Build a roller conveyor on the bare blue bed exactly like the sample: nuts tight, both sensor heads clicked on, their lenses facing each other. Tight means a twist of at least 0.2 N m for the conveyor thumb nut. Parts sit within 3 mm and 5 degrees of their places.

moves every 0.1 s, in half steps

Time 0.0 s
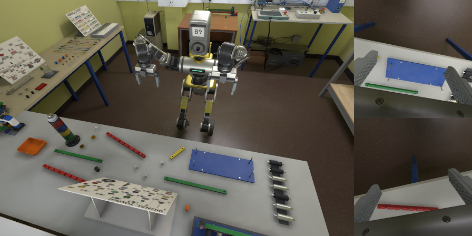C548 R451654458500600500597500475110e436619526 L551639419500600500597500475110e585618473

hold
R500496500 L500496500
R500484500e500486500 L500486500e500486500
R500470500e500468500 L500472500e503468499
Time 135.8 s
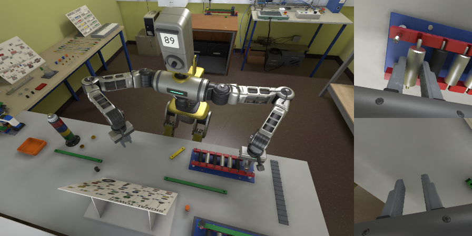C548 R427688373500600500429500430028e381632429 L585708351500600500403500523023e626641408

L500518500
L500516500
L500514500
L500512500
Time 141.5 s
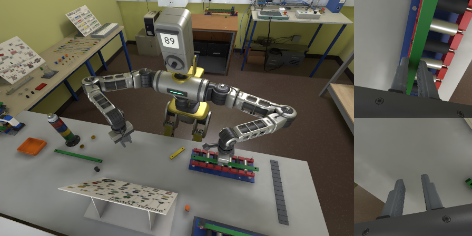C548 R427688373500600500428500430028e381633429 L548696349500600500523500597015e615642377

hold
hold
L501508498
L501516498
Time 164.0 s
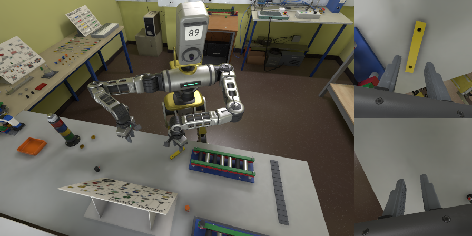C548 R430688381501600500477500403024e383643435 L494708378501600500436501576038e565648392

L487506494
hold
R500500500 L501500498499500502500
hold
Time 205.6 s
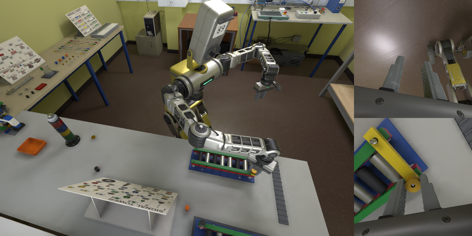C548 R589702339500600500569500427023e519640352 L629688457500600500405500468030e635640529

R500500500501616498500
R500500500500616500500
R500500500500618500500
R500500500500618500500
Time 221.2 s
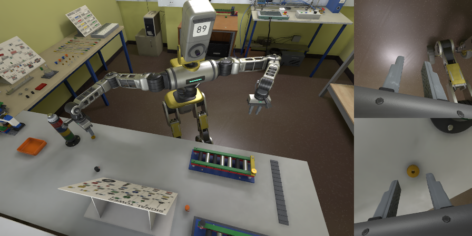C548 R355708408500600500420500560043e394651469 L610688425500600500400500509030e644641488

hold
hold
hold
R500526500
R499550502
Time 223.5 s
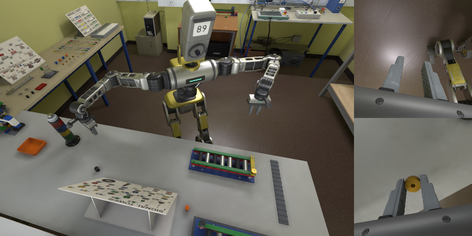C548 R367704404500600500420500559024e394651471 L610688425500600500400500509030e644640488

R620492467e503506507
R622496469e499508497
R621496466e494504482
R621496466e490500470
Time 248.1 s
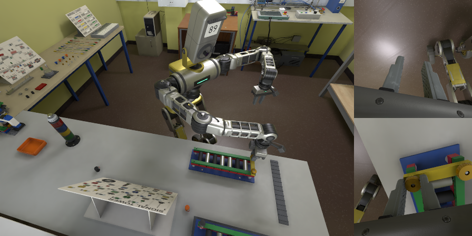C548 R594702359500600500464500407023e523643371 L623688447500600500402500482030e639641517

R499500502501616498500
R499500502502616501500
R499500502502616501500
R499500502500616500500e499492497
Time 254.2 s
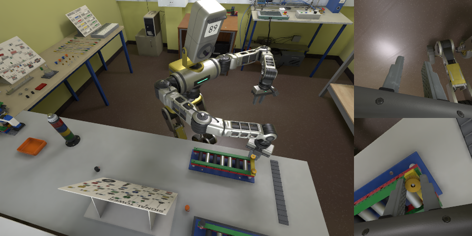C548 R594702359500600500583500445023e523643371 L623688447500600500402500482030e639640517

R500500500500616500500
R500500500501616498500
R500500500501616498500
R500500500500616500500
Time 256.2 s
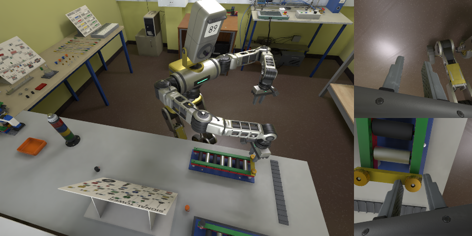C548 R594702359500600500487500599033e523641371 L623688447500600500402500482030e639640517

hold
R500500500500490500500
R500500500500450500500
R500500500500406500500
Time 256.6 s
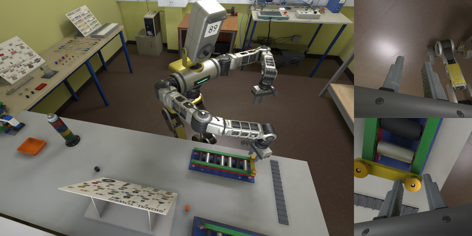C548 R594702359500600500461500592033e523641371 L623688447500600500402500482030e639640517

R500502500500386500500
R500500500500384500500
R500500500500384500500
R500500500500384500500
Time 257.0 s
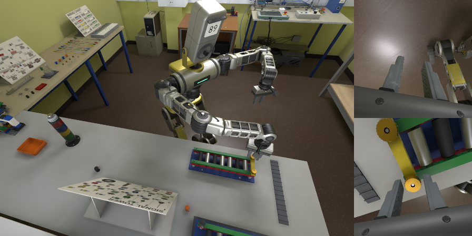C548 R594702359500600500404500528033e523642371 L623688447500600500402500482030e639640517

R500500500500384500500
R500500500500382500500
R500500500498382499500
R500500500498384499500
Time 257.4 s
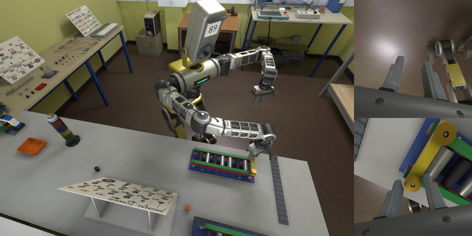C548 R594702359501600500418500442033e523642371 L623688447500600500402500482030e639640517

R500500500499384502500
R500500500499384502500
R502500501500382500500
R500500500500382500500
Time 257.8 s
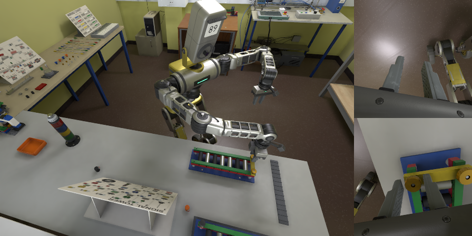C548 R594702359500600500483500401033e523643371 L623688447500600500402500482030e639640517

R500500500500384500500
R500500500500384500500
R500500500500384500500
R500500500500384500500
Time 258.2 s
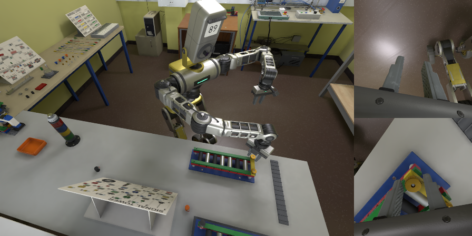C548 R594702359500600500566500425033e523643371 L623688447500600500402500482030e639640517

R500500500500384500500
R500500500500382500500
R500500500499382502500
R500500500499384502500
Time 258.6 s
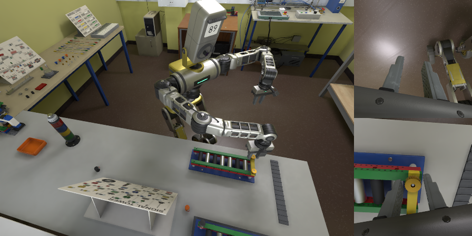C548 R594702359500600500600500505033e523643371 L623688447500600500402500482030e639640517

R500500500500384500500
R500500500500384500500
R500500500500384500500
R500500500500390500500
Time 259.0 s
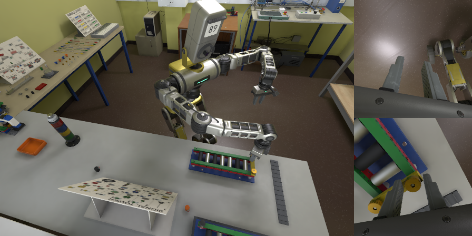C548 R594702359500600500550500587033e523643371 L623688447500600500402500482030e639640517

R500500500500432500500
R500500500500478500500
hold
hold
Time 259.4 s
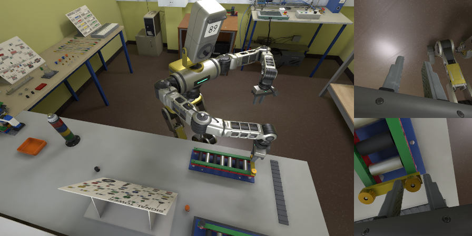C548 R594702359500600500532500595033e523644371 L623688447500600500402500482030e639640517

R500500500500500500466
hold
hold
hold
R500500500500528500500
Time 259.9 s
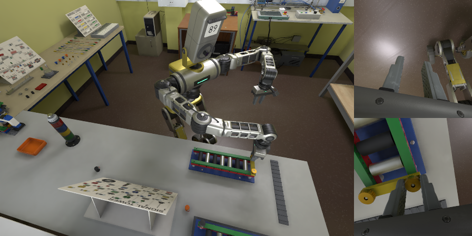C548 R594702359500600500532500595024e523644371 L623688447500600500402500482030e639640517

R500500500500574500500
R500500500500606500500
R500500500500616500500
R500500500500616500500
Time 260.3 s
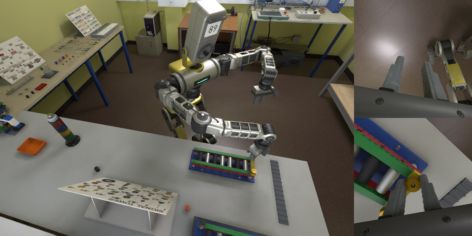C548 R594702359500600500586500551024e523643371 L623688447500600500402500482030e639640517

R500500500500616500500
R500500500500618500500
R500500500500618500500
R500500500500616500500
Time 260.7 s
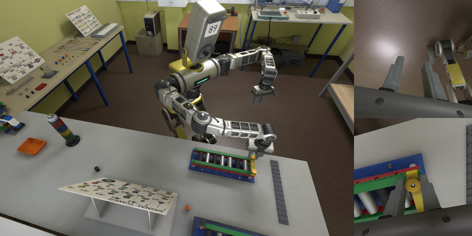C548 R594702359500600500594500465024e523643371 L623688447500600500402500482030e639640517

R500500500501616498500
R500500500501618498500
R500500500500618500500
R500500500500616500500
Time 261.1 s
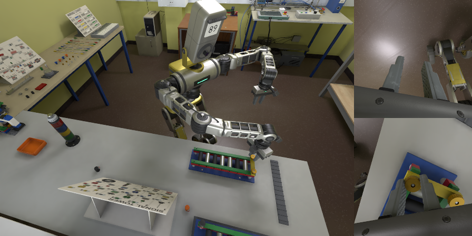C548 R594702359500600500531500405024e523643371 L623688447500600500402500482030e639640517

R500500500500618500500
R500500500500618500500
R500500500500618500500
R500500500500618500510
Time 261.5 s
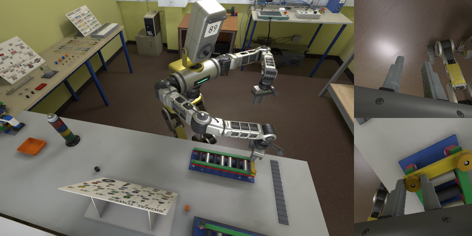C548 R594702359500600500446500416025e523643371 L623688447500600500402500482030e639640517

R499500502500620500506e501490498
R500500500500618500490
R500498500500618500469
R500500500500618500500
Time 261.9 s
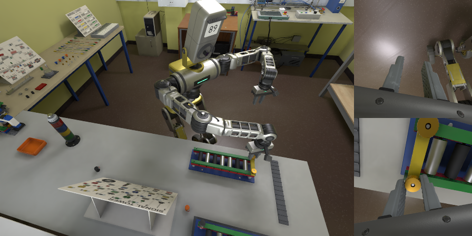C548 R594702359500600500400500490025e523642371 L623688447500600500402500482030e639640517

R500500500500618500500
R500500500500618500506
R498500499500618500500
R500500500500618500469
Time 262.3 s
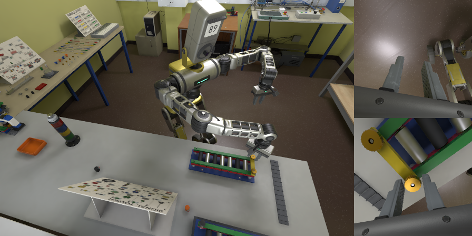C548 R594702359500600500430500572030e523641371 L623688447500600500402500482030e639640517

R500500500500618500500
R500500500500590500500
R500500500500542500500
hold
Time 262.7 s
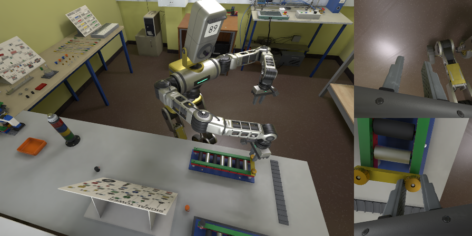C548 R594702359500600500485500599024e523641371 L623688447500600500402500482030e639640517

R500500500500502500500
hold
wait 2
R500500500500502500510
hold
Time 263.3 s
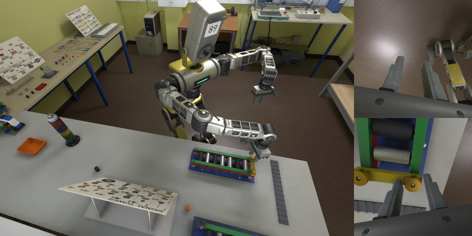C548 R594702359500600500487500599034e523641371 L623688447500600500402500482030e639640517

hold
hold
R500488500
R498466499
R478454487500498500500
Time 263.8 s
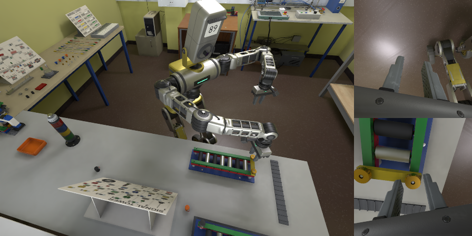C548 R594699359500600500487500599034e523639371 L623688447500600500402500482030e639640517

R446458465500496500500
R418470446
R402488438500502500500
R397500435502506501503
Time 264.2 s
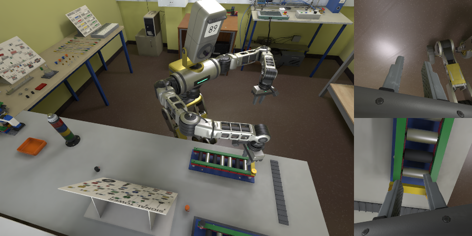C548 R577692348500600499487501599034e506635361 L623688447500600500402500482030e639640517

R396506432502510501500
R396506432500516500500
R395504434500520500500
R396504432502522501500
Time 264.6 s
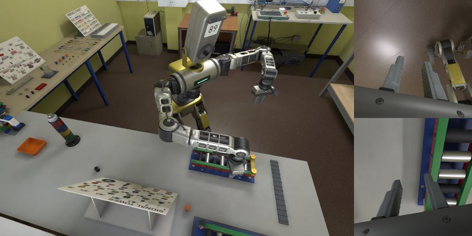C548 R554693333500600500498500600037e485636356 L623688447500600500402500482030e639640517

R396506432502524501500
R395506434499526502500
R395504434499530502500
R396504432500532500503
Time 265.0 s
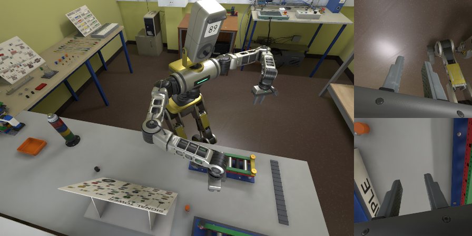C548 R531694318500600500518500598037e469637355 L623688447500600500402500482030e639640517

R396506432500534500500
R403516437500534500500
R416536445499532502500e476512504
R441550462499524502500e487516502
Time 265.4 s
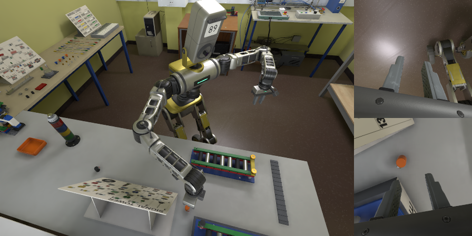C548 R509699304500600500543500590040e460639357 L623688447500600500402500482030e639641517

R471552482500512500500e497514501
R490540494500504500500e500512500
hold
hold
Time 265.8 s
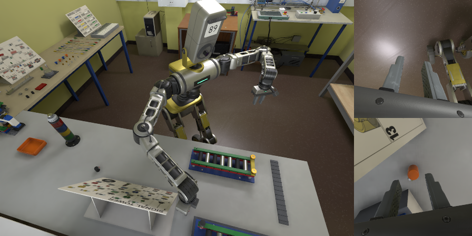C548 R505707302500600500548500588040e460642357 L623688447500600500402500482030e639641517

hold
R500500500
R499510502501506503500
R495526504505514508500
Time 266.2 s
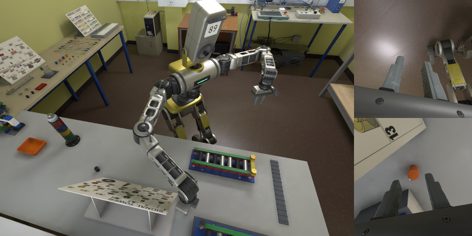C548 R505708302499600500549500587040e460642357 L623688447500600500402500482030e639641517

R495538504506514509500
R498546503503508507500
R499546502
R500540500
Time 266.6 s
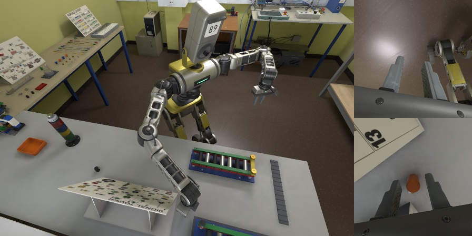C548 R505717303494600503555500583040e464646356 L623688447500600500402500482030e639641517

R498528499
R500512500
hold
R500500500500500500460
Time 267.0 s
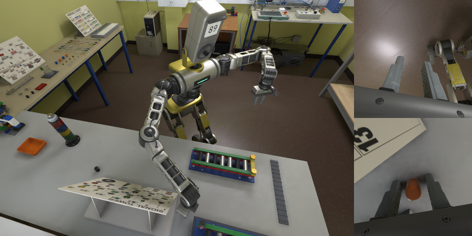C548 R504721303494600503555500583040e465648356 L623688447500600500402500482030e639641517

R500500500
hold
hold
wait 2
R500480500
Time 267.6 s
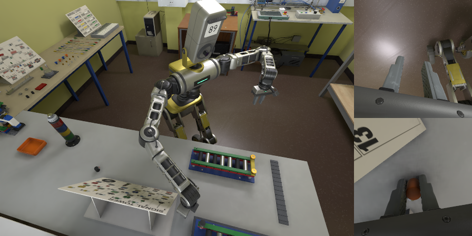C548 R504721303494600503555500583021e465648356 L623688447500600500402500482030e639641517

R501456505500498500500
R507436527500488500500
R511424551500476500500
R514422569500466500500
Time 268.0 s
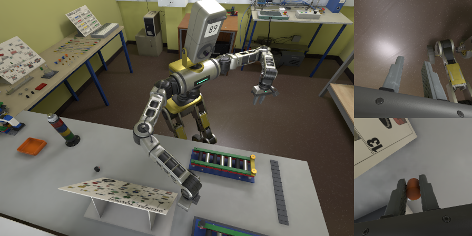C548 R506708309494600502547501588021e458642357 L623688447500600500402500482030e639641517

R516428578502456501500
R517448573502440501500
R515468565503428499500
R514484555503424499500
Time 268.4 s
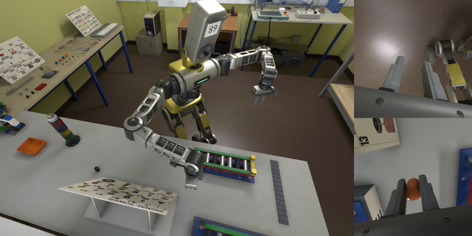C548 R509696324494600500505501600021e450637360 L623688447500600500402500482030e639641517

R510496546502424501500e484494507
R509502543500424500500e487492506
R510502541500426500500
R510502541500426500500
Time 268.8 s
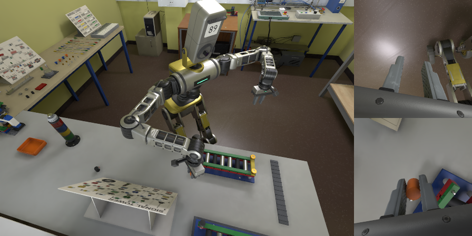C548 R512695334495600496449501586021e447636361 L623688447500600500402500482030e639641517

R510500541500424500500
R510502541502424501500
R512502542502424501500
R512502542500424500500
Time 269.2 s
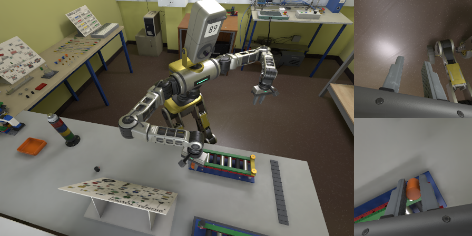C548 R514696344497600494410500543021e445637362 L623688447500600500402500482030e639641517

R510500541500426500500
R510500541500426500500e496496502
R509502538500430500500e499494502
R507502530502446501500
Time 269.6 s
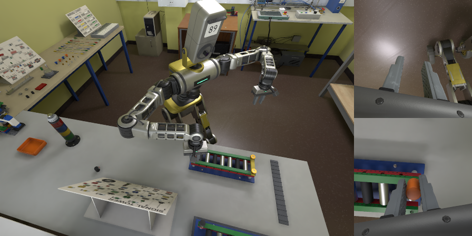C548 R516696352501600493400500494021e444637363 L623688447500600500402500482030e639641517

R505500522503462499500
R503500511501480498500
hold
R500500500
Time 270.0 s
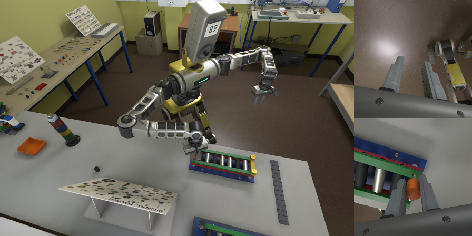C548 R517696356502600494405501470021e444637363 L623688447500600500402500482030e639641517

hold
R500502500
R499514497
R499528497
R499528497
